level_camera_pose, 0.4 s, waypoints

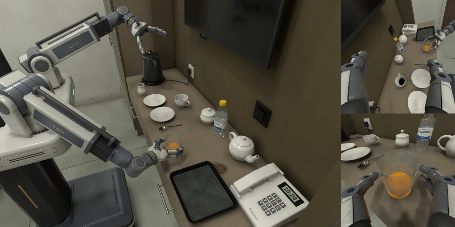R -25 701 692, 56 31 77, 81 -1 -58, 87, tips 0 -52 146, 12 53 147, -12 53 147. L -100 333 1060, 67 47 -58, -75 43 -51, 126, tips 0 75 145, 12 -74 147, -12 -74 147. Camera 760, -3 60 80, 100 4 0
R494675423556531577581499442087t500500500i500500500m500500500 L475583515567547442425543449126t500500500i500500500m500500500

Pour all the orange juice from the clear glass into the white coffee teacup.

R494676424556531577581499441058t500507500i500489500m500489500
